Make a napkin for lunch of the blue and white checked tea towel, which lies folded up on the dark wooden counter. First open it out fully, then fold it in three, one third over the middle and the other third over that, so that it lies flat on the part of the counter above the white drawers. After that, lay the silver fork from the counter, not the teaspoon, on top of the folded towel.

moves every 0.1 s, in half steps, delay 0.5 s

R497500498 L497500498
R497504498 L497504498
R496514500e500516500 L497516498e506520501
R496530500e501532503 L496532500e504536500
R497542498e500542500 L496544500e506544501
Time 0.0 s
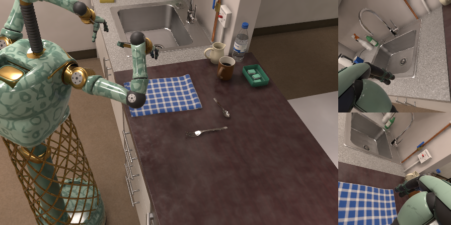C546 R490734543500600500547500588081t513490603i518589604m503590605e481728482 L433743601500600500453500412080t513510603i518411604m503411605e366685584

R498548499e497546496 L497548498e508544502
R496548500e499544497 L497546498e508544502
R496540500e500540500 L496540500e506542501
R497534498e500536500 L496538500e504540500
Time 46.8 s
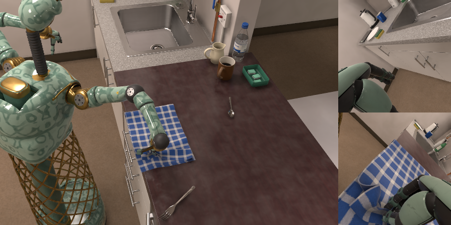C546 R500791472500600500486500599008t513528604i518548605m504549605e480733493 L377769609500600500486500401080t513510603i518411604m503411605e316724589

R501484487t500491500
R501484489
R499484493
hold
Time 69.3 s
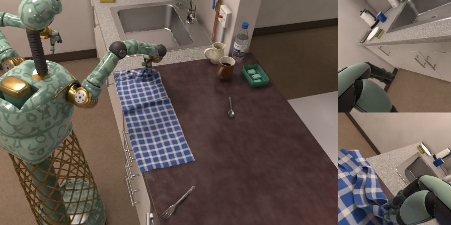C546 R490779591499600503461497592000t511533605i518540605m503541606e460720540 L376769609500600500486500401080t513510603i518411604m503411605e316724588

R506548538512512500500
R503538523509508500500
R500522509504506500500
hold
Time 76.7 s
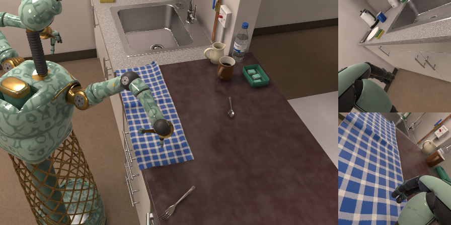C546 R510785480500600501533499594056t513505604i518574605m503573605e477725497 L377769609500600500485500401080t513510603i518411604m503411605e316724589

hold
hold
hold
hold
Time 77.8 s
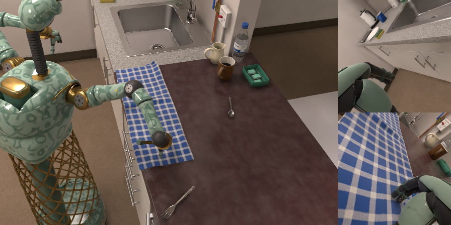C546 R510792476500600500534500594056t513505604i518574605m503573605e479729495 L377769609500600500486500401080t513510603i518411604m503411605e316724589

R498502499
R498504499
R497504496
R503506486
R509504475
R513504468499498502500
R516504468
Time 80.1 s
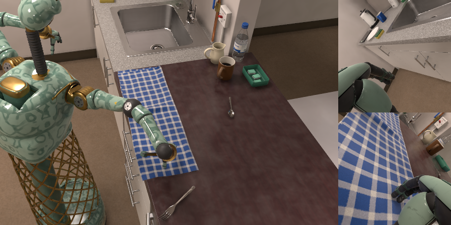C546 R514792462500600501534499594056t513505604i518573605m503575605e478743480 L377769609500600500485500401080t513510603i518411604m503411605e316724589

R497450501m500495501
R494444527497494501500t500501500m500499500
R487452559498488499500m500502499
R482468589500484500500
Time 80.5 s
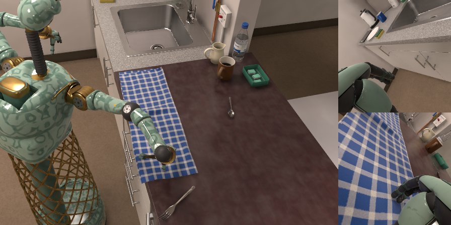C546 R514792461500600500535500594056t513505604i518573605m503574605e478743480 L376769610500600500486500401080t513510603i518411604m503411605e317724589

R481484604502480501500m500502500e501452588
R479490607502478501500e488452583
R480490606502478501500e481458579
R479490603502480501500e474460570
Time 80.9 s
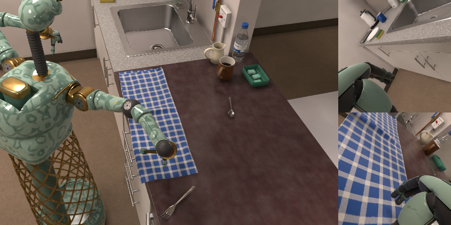C546 R514783464500600499532501595053t513506605i518573605m503570606e479734487 L377769609500600500485500401080t513510603i518411604m503411605e316724589

R480490601502480501500e470468566
R479492603502480501500e471478568
R476494604502480501500
R470500602502482501500
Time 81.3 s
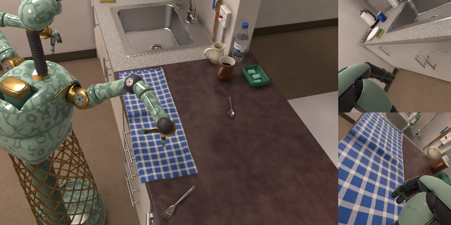C546 R510779487500600499518501598054t513506604i518573605m503573605e477723507 L377769610500600500486500401080t513510603i518411604m503411605e316724589

R465506600502484501500
R463508599503484499500
R465510600503484499500
R463510599503484499500
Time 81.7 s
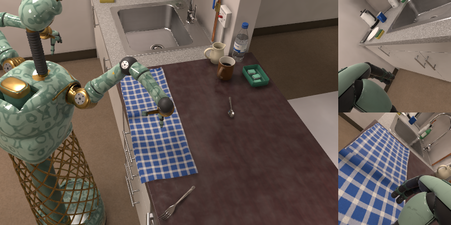C546 R506778510499600498502502600054t513506604i518573605m503573605e470718523 L377769609500600500486500401080t513510603i518411604m503411605e316724589

R464510597503486499500
R466514593504486500500
R468522585504488500500
R476532562503494499500
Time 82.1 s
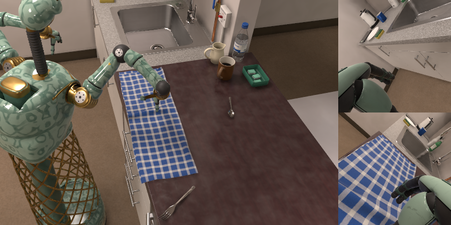C546 R499779533499600498489502599054t513506604i518573605m503573605e461718538 L377769609500600500486500401080t513510603i518411604m503411605e316724588

R487538536
R494538515
R499532502
R501518498
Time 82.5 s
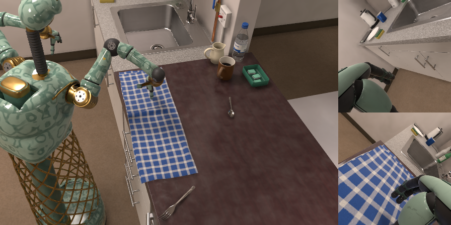C546 R491783555499600498477501597054t513506604i518573605m503573605e451721548 L376769609500600500486500401080t513510603i518411604m503411605e316724588

hold
R501506498
Ri500499500
hold
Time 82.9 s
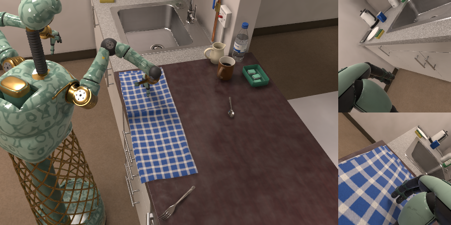C546 R488791562499600499476501597054t513506604i518573605m503573605e451725551 L376769610500600500486500401080t513510603i518411604m503411605e316724588

hold
R502504497m501501501
hold
R499502497
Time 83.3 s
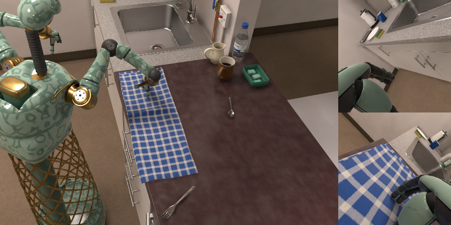C546 R488792562499600500476500597054t513506604i518572605m503572605e451725551 L376769609500600500486500401080t513510603i518411604m503411605e316724589

R491502500499498502500
R481504501500496500500
R476502502498494499500m500502501
R473502503497494501500i500501500
R472502505499494502500m500503501
R476502505500494500500i500501500
R486502501i500501501
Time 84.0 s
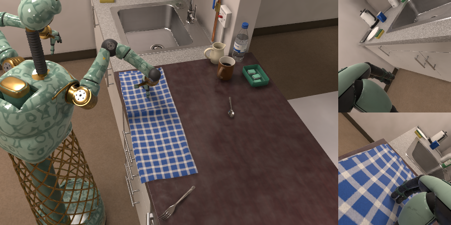C546 R487792563499600500475500597053t513506604i518572605m504572605e450724551 L377769609500600500486500401080t513510603i518411604m503411605e316724589

Rm501503501
hold
Rm501503501
R500500500i500500499
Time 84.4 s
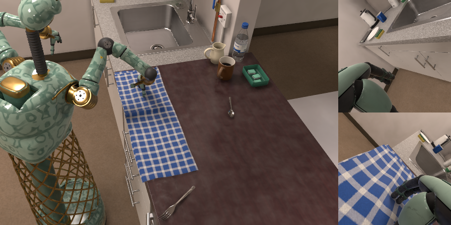C546 R482792564499600500471500596054t512506604i518572605m503572605e446723553 L376769609500600500486500401080t513510603i518411604m503411605e316724589

R498478499
R498454495t500505500m500497500
R495446476498498499500t500506500i500495500
R491450451500496500500i500494500m499495499
R486466426500494500500t500505500m500495499
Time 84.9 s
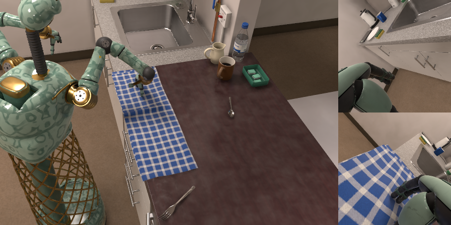C546 R481792564499600500470500596054t512506604i518573606m504573605e445723553 L376769609500600500486500401080t513510603i518411604m503411605e316724589

R485480409500494500500i500495500m500495500
R483488403500492500500i500498500m500499500
R480492404497492501500t501515498i500490499m500496499
R477500409497492501500t500505500i500496500m500498500
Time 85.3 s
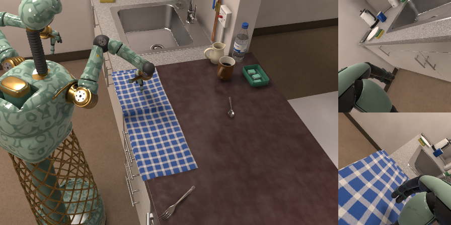C546 R480783561500600499469501595048t513510604i518571605m504571606e442717549 L376769610500600500486500401080t513510603i518411604m503411605e316724588

R474508419497492501500t501514497i500490498m500493499
R475512433497494501500t500493501i500504501m500500501
R481514453
R490508474i500507501
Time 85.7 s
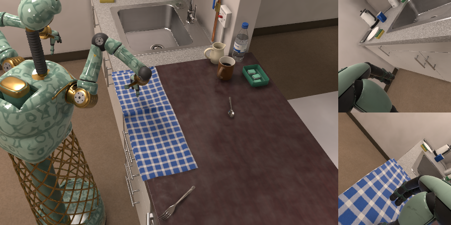C546 R476778542500600500464500593039t513514604i518565605m504567605e445711541 L376769609500600500485500401080t513510603i518411604m503411605e316724588

R496502491499498502500m500501500
hold
hold
hold
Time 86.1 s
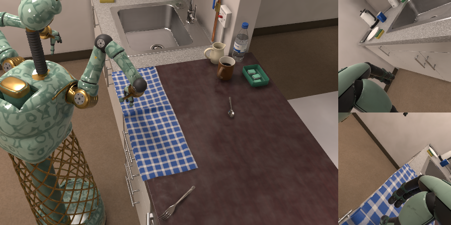C546 R471780526500600500460500592027t513521604i518560605m504563605e449709535 L376769609500600500486500401080t513510603i518411604m503411605e316724589

hold
R500502496
hold
hold
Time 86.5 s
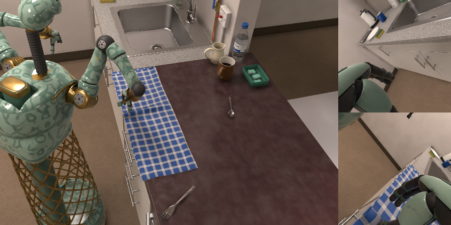C546 R470780524499600499459500591037t513515605i518565605m504565605e450709534 L377769609500600500486500401080t513510603i518411604m503411605e316724589

R499500497
hold
hold
R498518499t500504500i500498500m500499500
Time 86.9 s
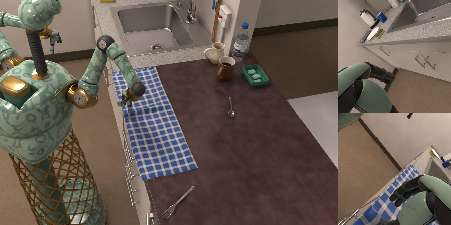C546 R470781524499600499459500591037t513515605i518565605m504565605e450709534 L377769609500600500486500401080t513510603i518411604m503411605e316724589

R497538498t500512498i500493499m500496499
R497540496t500505500i500497500m500498500
R499532497t501512498i500492499m500495499
R498526499501500498500t500495500i500501500m500500501
R497522498i500502500
R497512498t499492501
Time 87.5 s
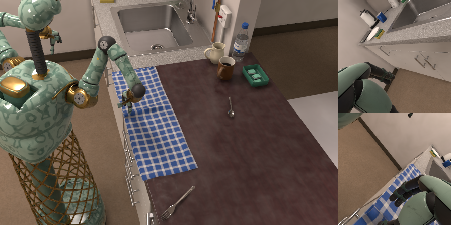C546 R470785524499600499459500591032t513518604i518563605m504563605e453710534 L376769609500600500486500401080t513510603i518411604m503411605e316724589

hold
hold
hold
Rm500500499
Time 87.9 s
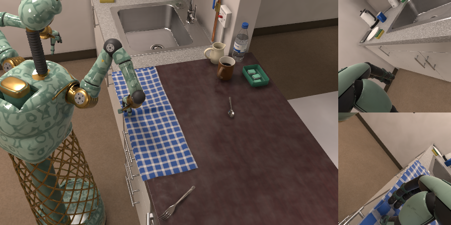C546 R470791524500600500459500591027t513521604i518560605m504561606e457712533 L377769609500600500486500401080t513510603i518411604m503411605e316724589

hold
R500500500
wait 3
Rt500505500i500496500m500496500
hold
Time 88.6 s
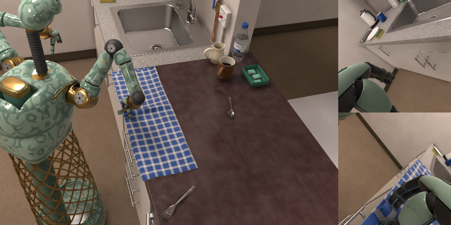C546 R470792524500600500459500591032t513517605i518561605m504562605e457712534 L377769609500600500486500401080t513510603i518411604m503411605e316724589

Rt500505500i500496500m500496500
Rt500505500i500496500m500496500
Rt500504500i500496500m500496500
Rt500504500i500496500m500496500
Rt500504500i500496500m500496500
Rt500504500i500496500m500496500
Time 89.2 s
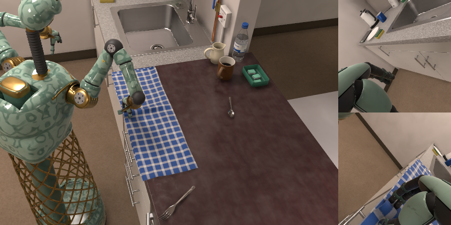C546 R470792524500600500459500591025t513520605i518558605m504558605e457712534 L377769609500600500486500401080t513510603i518411604m503411605e316724589

Rt500505500i500496500m500496500
Rt500505500i500496500m500496500
Rt500505500i500495500m500496500
Rt500505500i500495500m500496500
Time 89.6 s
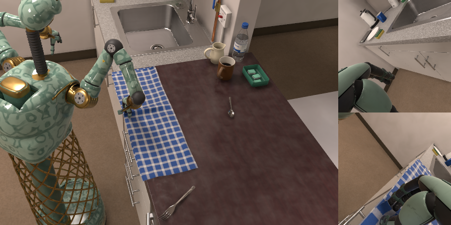C546 R470792524500600500459500591016t513525605i518554605m504554605e457712534 L377769609500600500486500401080t513510603i518411604m503411605e316724589

Rt500505500i500495500m500496500
Rt500505500i500494500m500495500
Rt500506499i500494499m500495500
Rt500507499i500492498m500495500
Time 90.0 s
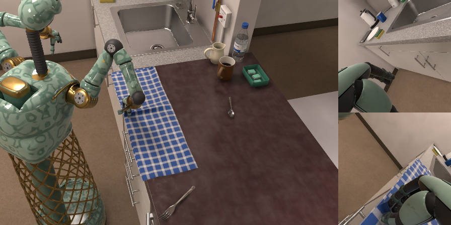C546 R470792524500600500459500591006t513530605i518550605m504549605e457712534 L377769609500600500486500401080t513510603i518411604m503411605e316724589

Rt500505499i500496499m500495500
Rt500510497i499493498m500497499
Rt502526489i497483492m500492495
Rt504539479i496474486m501488492
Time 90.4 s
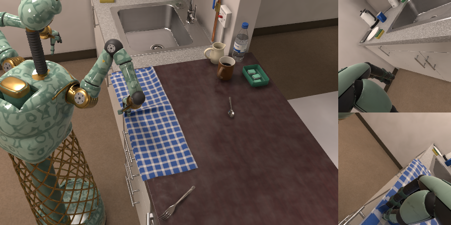C546 R470791524500600500459500591000t513533605i518546607m504544605e457712534 L376769609500600500486500401080t513510603i518411604m503411605e316724589

Rt505542475i496472484m501486491
Rm502487492
hold
hold
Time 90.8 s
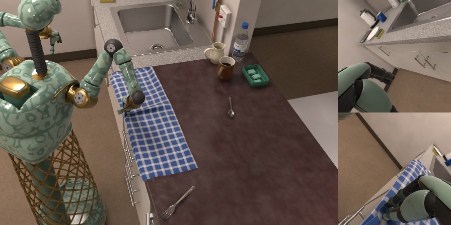C546 R470791524500600500459500591000t513533606i519545606m503543606e457712534 L376769609500600500486500401080t513510603i518411604m503411605e316724589

hold
hold
hold
R512480502503504502500
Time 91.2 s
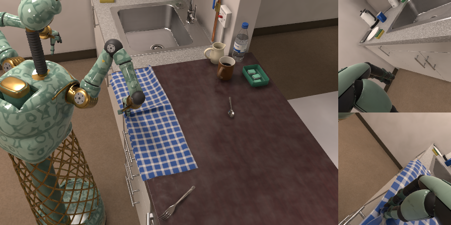C546 R470791524500600500459500591000t513536605i518544606m503542605e457712534 L376769609500600500486500401080t513510603i518411604m503411605e316724589

R527458506505508503500
R532446509505508503500
R532446509504508500500
R519466504504506500500
R504488500
hold
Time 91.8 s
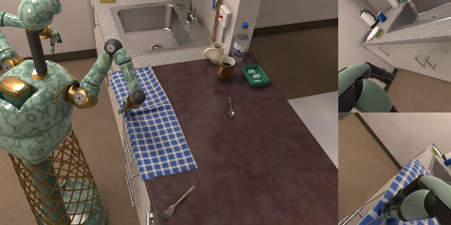C546 R472788525499600501461499592000t513536605i518544606m503542605e456711533 L377769609500600500486500401080t513510603i518411604m503411605e316724589

hold
hold
hold
hold
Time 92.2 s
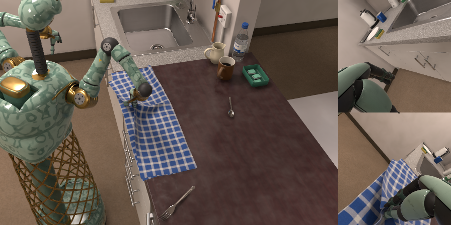C546 R477779526498600504466496594000t513536605i518544606m503542605e454709532 L377769609500600500486500401080t513510603i518411604m503411605e316724589

hold
R512480502504510500500
R527458508508520502500
R540440511511526501500
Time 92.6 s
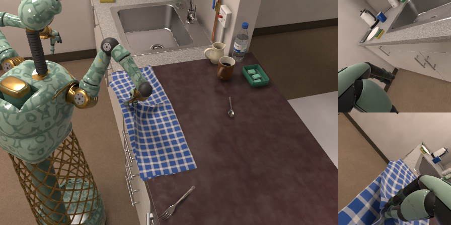C546 R477779527498600504466495594000t513536605i518544606m503542605e454709532 L377769609500600500486500401080t513510603i518411604m503411605e316724589

R548430513512530502500
R553426516515532502500
R558426519516534500500
R561426518517534498500
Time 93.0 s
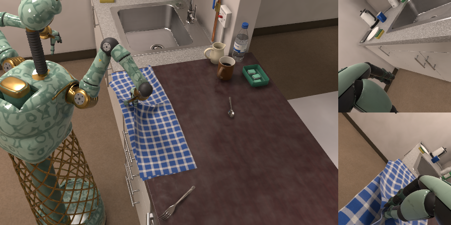C546 R480776527498600506471493595000t513536605i518544606m503542605e453709531 L377769609500600500486500401080t513510603i518411604m503411605e316724589

R563426519518534496500
R564430520518534496500
R564440520518534496500
R563462519519534495500
